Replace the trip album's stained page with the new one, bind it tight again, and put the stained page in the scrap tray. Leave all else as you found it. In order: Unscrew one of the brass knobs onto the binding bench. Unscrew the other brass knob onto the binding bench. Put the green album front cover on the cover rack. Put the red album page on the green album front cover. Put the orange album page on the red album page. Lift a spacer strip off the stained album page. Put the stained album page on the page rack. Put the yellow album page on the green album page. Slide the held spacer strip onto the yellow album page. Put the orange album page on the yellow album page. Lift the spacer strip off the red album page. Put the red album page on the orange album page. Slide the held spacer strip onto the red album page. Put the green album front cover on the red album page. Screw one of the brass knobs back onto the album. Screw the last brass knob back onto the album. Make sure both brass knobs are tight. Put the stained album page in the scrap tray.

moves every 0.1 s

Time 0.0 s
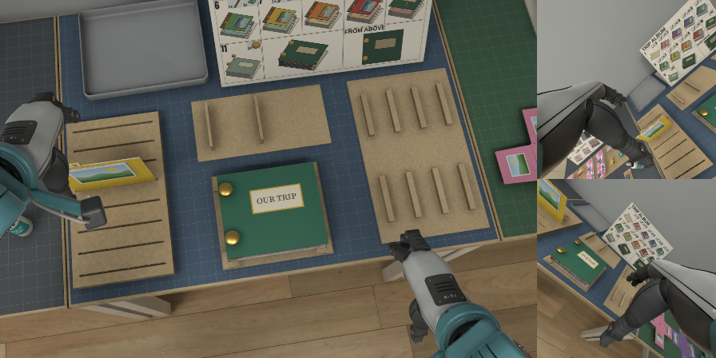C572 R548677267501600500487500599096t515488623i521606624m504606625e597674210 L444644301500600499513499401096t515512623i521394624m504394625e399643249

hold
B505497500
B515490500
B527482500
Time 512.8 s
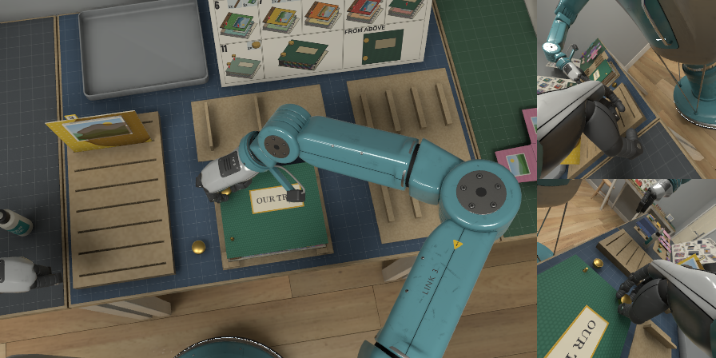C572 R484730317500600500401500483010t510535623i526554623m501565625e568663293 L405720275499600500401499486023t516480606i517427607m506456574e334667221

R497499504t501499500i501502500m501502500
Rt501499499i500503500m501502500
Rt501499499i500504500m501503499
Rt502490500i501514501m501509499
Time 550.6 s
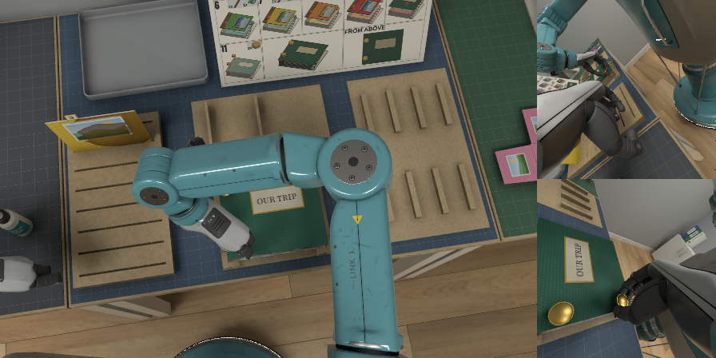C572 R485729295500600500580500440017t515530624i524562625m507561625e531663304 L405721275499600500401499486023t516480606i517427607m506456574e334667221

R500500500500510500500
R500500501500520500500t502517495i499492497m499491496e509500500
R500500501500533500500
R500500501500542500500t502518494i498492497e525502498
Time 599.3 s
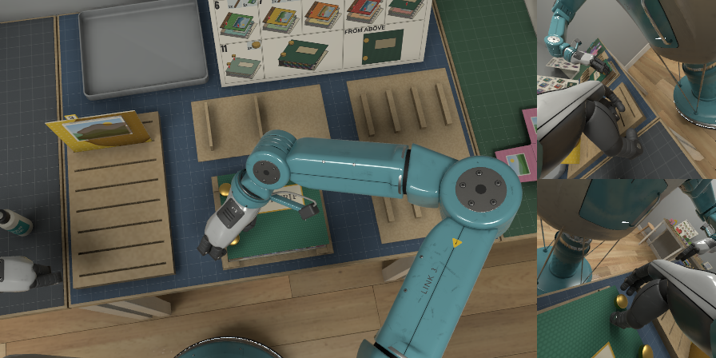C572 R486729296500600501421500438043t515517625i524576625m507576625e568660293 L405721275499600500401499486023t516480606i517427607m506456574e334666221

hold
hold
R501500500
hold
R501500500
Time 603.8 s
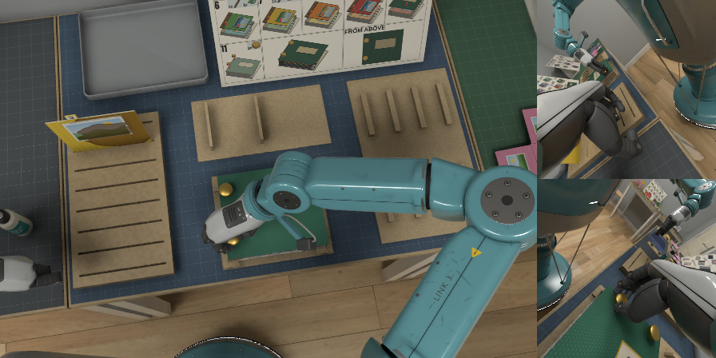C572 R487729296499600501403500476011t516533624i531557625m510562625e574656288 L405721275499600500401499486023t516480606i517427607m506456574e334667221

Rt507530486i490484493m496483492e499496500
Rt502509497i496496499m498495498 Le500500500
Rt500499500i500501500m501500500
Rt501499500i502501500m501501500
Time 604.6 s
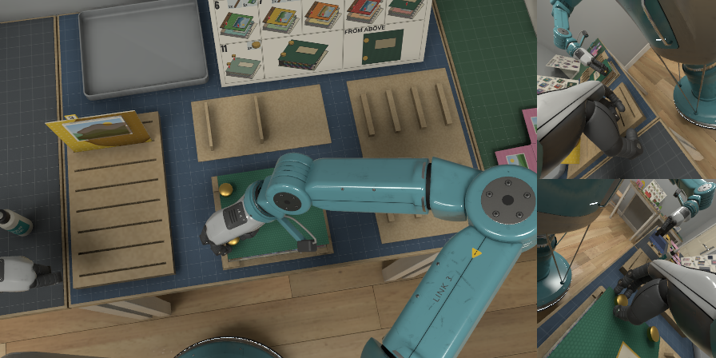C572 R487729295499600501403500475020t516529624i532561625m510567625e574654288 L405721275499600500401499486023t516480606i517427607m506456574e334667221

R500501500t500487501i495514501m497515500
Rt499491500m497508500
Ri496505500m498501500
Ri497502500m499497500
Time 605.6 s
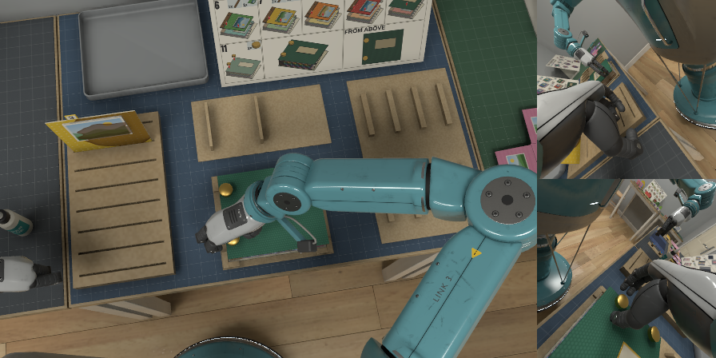C572 R487729295499600501403500475041t515519624i524575625m506575625e574654288 L405721275499600500401499486023t516480606i517427607m506456574e334667221

Ri500495500
Rt500504500i500495500m500496500
Rt500503500i500495500m500496500
Rt500503500i500495500m500496500
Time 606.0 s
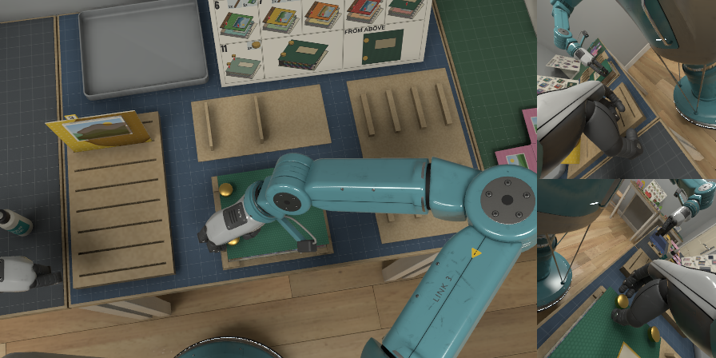C572 R487729295499600501403500475031t516523624i524568625m506570625e574654288 L405721275499600500401499486023t516480606i517427607m506456574e334667221

Rt500503500i500495500m500496500
Rt500504500i500495500m500496500
Ri500495500m500496500
Rt499504500i499499500m500496500
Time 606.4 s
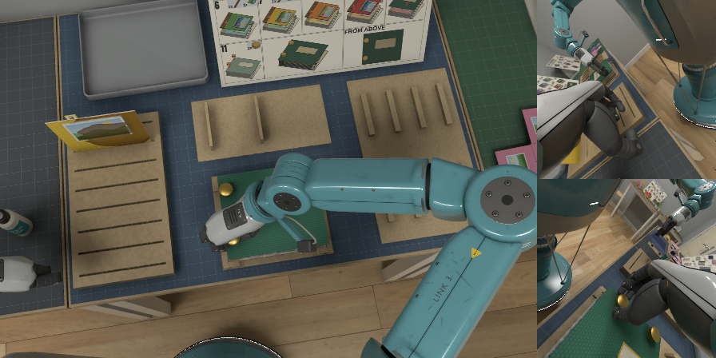C572 R487729295499600501403500475022t516527624i525563626m506565625e574654288 L405721275499600500401499486023t516480606i517427607m506456574e334667221

Rt499504500m500498500
Rt500504500m500501500
Rt500502500
Rt502516495i499490497m500491496
Rt504531486i497481493m499482492
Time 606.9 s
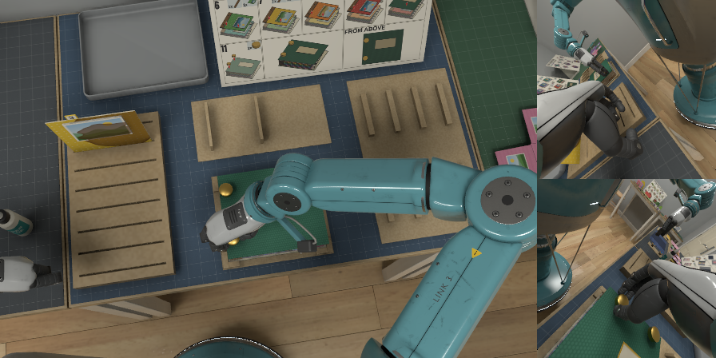C572 R487729295499600501403500475018t515531624i524563626m506564625e574654288 L405721275499600500401499486023t516480606i517427607m506456574e334667221

Rt504532486i497481493m499482492
Rt503529487m499484493
Rt504533485i497481493m500483493
Rt505537481i497479491m500481491
Rt505539479m500480490
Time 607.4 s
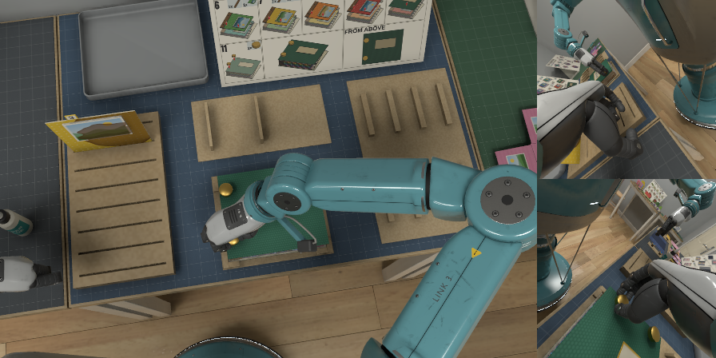C572 R487729295499600501403499475013t516533624i527559625m507562625e574654288 L405721275499600500401499486023t516480606i517427607m506456574e334667221

Ri495480491
Rt505540478m496479489
hold
R501500498500502500500
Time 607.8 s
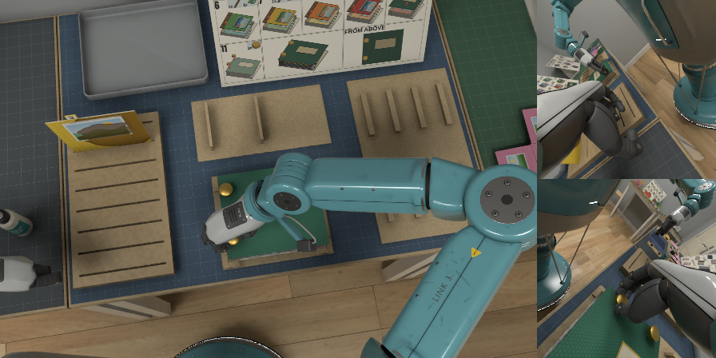C572 R487729296499600501403499476013t515533624i527559625m510563625e574654288 L405721275499600500401499486023t516480606i517427607m506456574e334667221

R501500498500506500500
R501500499500510499500e504499497
R501500499500513499500e505502496
R500500499500515500500t509539478m495477488e507503495
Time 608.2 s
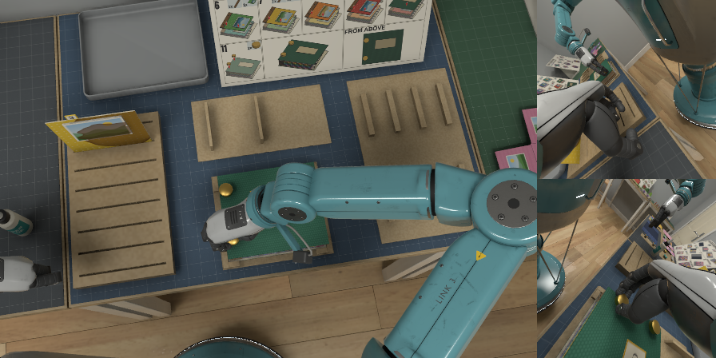C572 R487729295500600501400500492013t512533623i527558625m510564625e575654287 L405720275499600500401499486023t516480606i517427607m506456574e334667221

R500499500500515500500e506504496 Le500500500
R500500500500515500500
R500500500500516500500
R500499500500516500500t514538479i493481491
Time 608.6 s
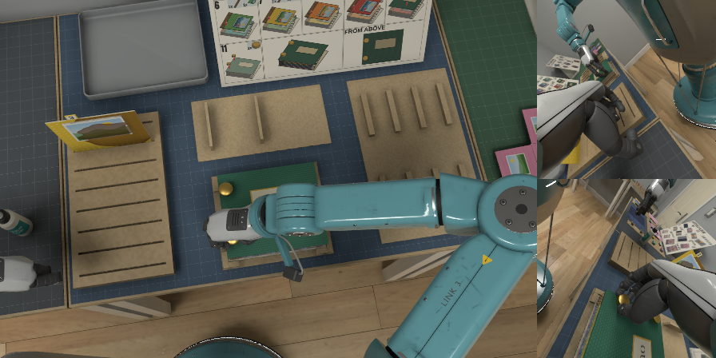C572 R487729295500600501401500514011t510535623i527558625m504564625e577655285 L405721275499600500401499486023t516480606i517427607m506456574e334667221

R500499500500516500500
R500499501500514500500
R500499501500511500500
R500499502500507500500
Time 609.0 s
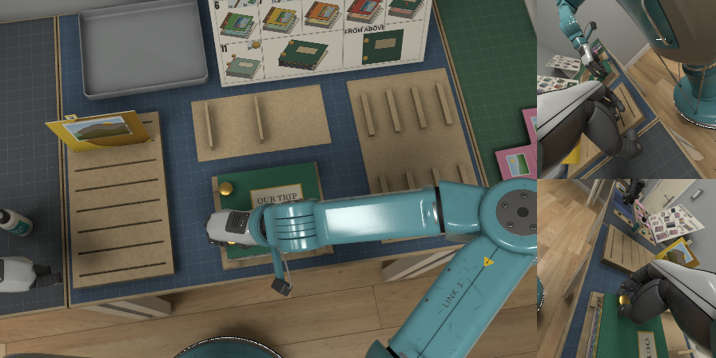C572 R487729294500600501405499531012t508535622i525558625m504564625e578658285 L405720275499600500401499486023t516480606i517427607m506456574e334667221

Rt517538479m501476488
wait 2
Rt512525490i497487495m501485493
Rt502504499i499498499m500497499
Rt500499500i500501500m499500500
Rt500499500i499502500m499501500
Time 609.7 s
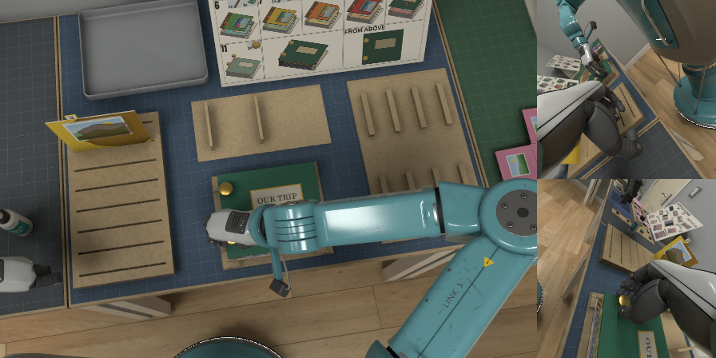C572 R487729294500600501405499532015t507532623i525560625m504566626e578658285 L405720275499600500401499486023t516480606i517427607m506456574e334667221

Rt501499500i499502500m500502500
Rt501498500i499502500m500502500
Rt503492500i499507500m501507500
Rt505486501i500514500m501512500
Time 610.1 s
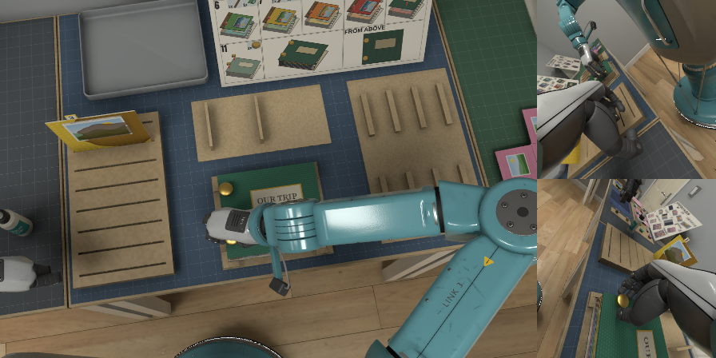C572 R487729295500600501405499532026t509527623i525566625m504571626e578658285 L405721275499600500401499486023t516480606i517427607m506456574e334667221

Rt505488501i499515499m502509499
Rt504493501i499508500m501504500
Ri499501500m501499500
hold
Rt501500500
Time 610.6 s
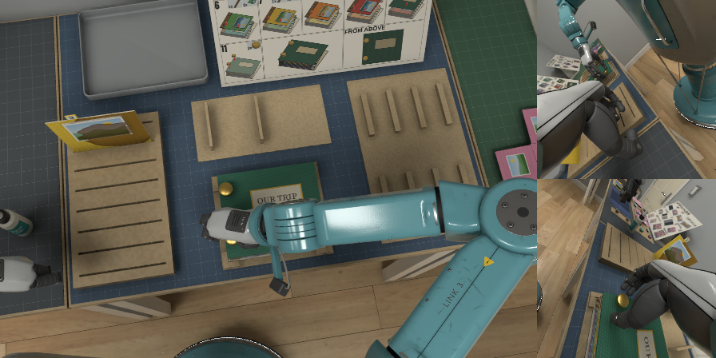C572 R487729295500600501405500532043t515518624i524576625m506576625e578658285 L405721275499600500401499486023t516480606i517427607m506456574e334667221

hold
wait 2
R500500500500498500500
R500500500500491500500
R500500500500482499500
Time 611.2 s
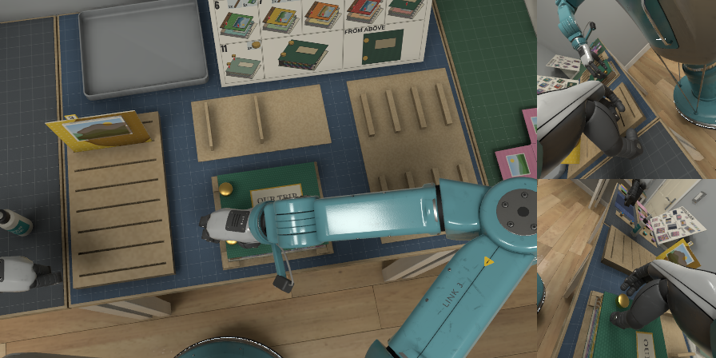C572 R487729295500600501403500524043t515518624i524576625m506576625e578657285 L405721275499600500401499486023t516480606i517427607m506456574e334667221

R500500501500475499500
R499500502500470500500e496506505
R499500501500469501500e498521506
R500500499500472501500
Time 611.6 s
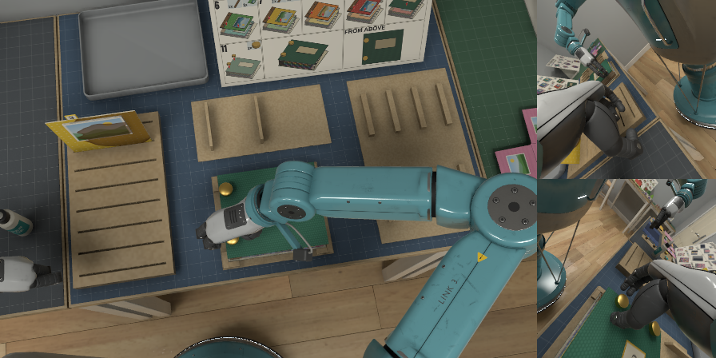C572 R487729295500600501402500482043t515518624i524576625m506576625e576659287 L405721275499600500401499486023t516480606i517427607m506456574e334667221

R500499500500478500500
R499499500500488500500
hold
hold
Rt500501500m500499500
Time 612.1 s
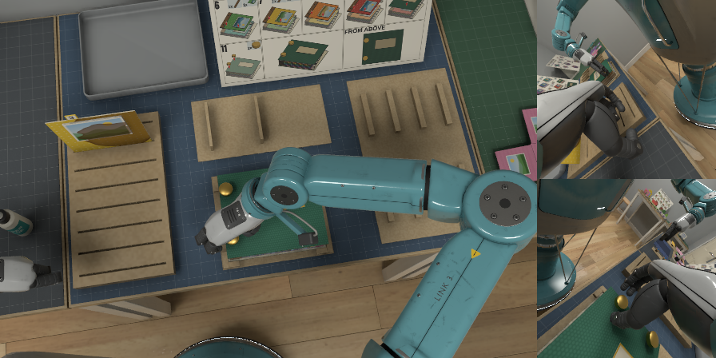C572 R486729295499600501406500467043t515518624i524576625m506576625e575662289 L405720275499600500401499486023t516480606i517427607m506456574e334668221

Rt500504500i500496500m500495500
Rm500495500
Rt500504500i500496500m500495500
Rt500504500i500496500m500495500
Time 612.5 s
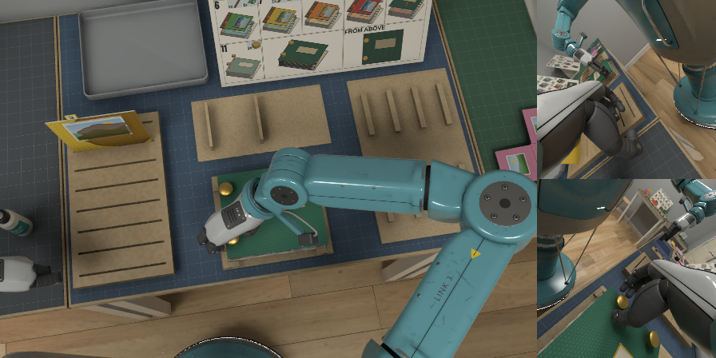C572 R486729295499600501405500467034t515522624i524572625m506570625e575662289 L405721275499600500401499486023t516480606i517427607m506456574e334668221

Rt500504500i500496500m500495500
Rt500504500i500496500m500495500
Rt500504500i500496500m500495500
Rt500504500i500496500m500495500
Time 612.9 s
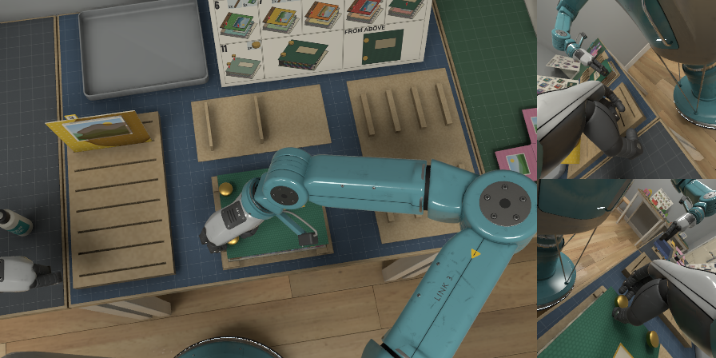C572 R486729295499600501405500467024t515526624i524567625m506564626e575662289 L405721275499600500401499486023t516480606i517427607m506456574e334668221

Rt500504500i500496500m500494500
Rt500504500i500496500m500500499
Rt500504500i500496500
Rt500499500i500496500
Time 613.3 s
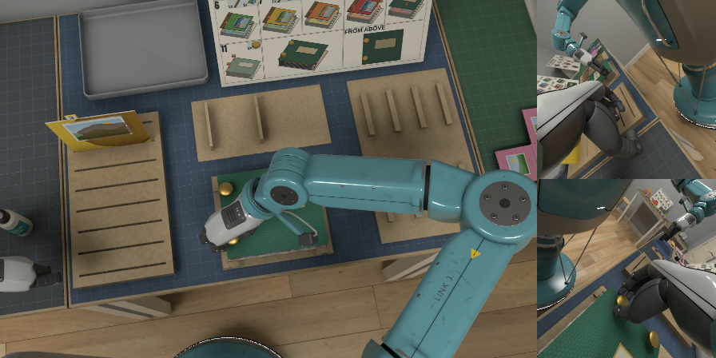C572 R486729295499600501405500467019t515529625i524562625m506565625e575662289 L405721275499600500401499486023t516480606i517427607m506456574e334668221

Rt500502500i500499500m500498500
Rt502520494i499492497m500490496
Rt504534486i497484494m499483493
Rt504538481i497482492m499481490
Rt504538481i497481492m499480490
Rt504538480i497481492m499479490
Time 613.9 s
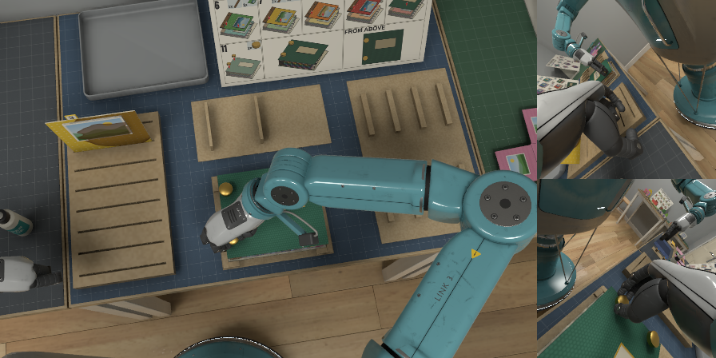C572 R487729295499600501405500467014t516533624i524560625m506563625e575662289 L405720275499600500401499486023t516480606i517427607m506456574e334668221

R500500500500503500500t504539480i496481492
R500500500500507500500t505540478i495481492m500478489
R499500500500511500500t505540478i495479491
R499499500500514500500t505540478i496478490m505483491
